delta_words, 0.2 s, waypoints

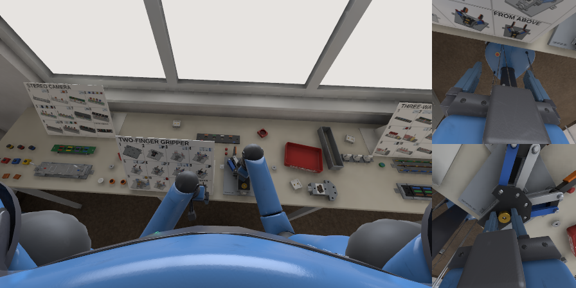R 137 812 310, -1 100 0, 60 1 80, 31. L -92 775 187, 0 100 0, 100 0 -7, 94. Base. Camera 886, 0 86 51, 100 0 0

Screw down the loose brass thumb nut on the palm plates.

R away 1 ccw 29 L near 1 tipaway 0 B500500500
